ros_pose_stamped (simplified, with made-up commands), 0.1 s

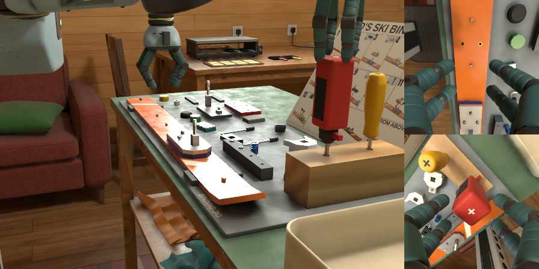R 498 -408 1066, 0 0 -100, -70 -71 0, 51, tips 19 -34 131, 19 34 131, -19 34 131, -19 -35 131. L 354 59 943, 0 0 -100, 100 0 0, 40, tips 19 28 131, 19 -28 131, -19 -28 131, -19 28 131. Base. Camera 89 -955 1140, 32 90 -30, 94 -34 0
right_pose: {position: {x: 0.4982, y: -0.4078, z: 1.0658}, orientation: {x: 0.926, y: -0.378, z: 0.000, w: 0.001}}
right_gripper: {position: 0.0510}
right_thumb: {thumb_x: 0.0186, thumb_y: -0.0337, thumb_z: 0.1311}
right_index: {index_x: 0.0186, index_y: 0.0335, index_z: 0.1312}
right_middle: {middle_x: -0.0186, middle_y: 0.0345, middle_z: 0.1314}
right_ring: {ring_x: -0.0186, ring_y: -0.0347, ring_z: 0.1311}
left_pose: {position: {x: 0.3545, y: 0.0590, z: 0.9434}, orientation: {x: -0.706, y: -0.708, z: -0.001, w: 0.001}}
left_gripper: {position: 0.0402}
left_thumb: {thumb_x: 0.0186, thumb_y: 0.0283, thumb_z: 0.1313}
left_index: {index_x: 0.0186, index_y: -0.0281, index_z: 0.1309}
left_middle: {middle_x: -0.0186, middle_y: -0.0280, middle_z: 0.1310}
left_ring: {ring_x: -0.0186, ring_y: 0.0276, ring_z: 0.1311}
base: {forward: 0.0000, left: 0.0000, turn_left: 0.000}

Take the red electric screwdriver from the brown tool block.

right_pose: {position: {x: 0.4982, y: -0.4079, z: 1.0321}, orientation: {x: 0.926, y: -0.378, z: 0.000, w: 0.001}}
right_gripper: {position: 0.0439}
right_thumb: {thumb_x: 0.0186, thumb_y: -0.0297, thumb_z: 0.1301}
right_index: {index_x: 0.0186, index_y: 0.0285, index_z: 0.1302}
right_middle: {middle_x: -0.0186, middle_y: 0.0295, middle_z: 0.1304}
right_ring: {ring_x: -0.0186, ring_y: -0.0287, ring_z: 0.1301}
left_pose: {position: {x: 0.3546, y: 0.0590, z: 0.9434}, orientation: {x: -0.706, y: -0.708, z: -0.001, w: 0.001}}
left_thumb: {thumb_x: 0.0186, thumb_y: 0.0276, thumb_z: 0.1315}
left_index: {index_x: 0.0186, index_y: -0.0277, index_z: 0.1313}
left_middle: {middle_x: -0.0186, middle_y: -0.0285, middle_z: 0.1313}
left_ring: {ring_x: -0.0186, ring_y: 0.0280, ring_z: 0.1312}
base: {forward: 0.0000, left: 0.0001, turn_left: 0.000}
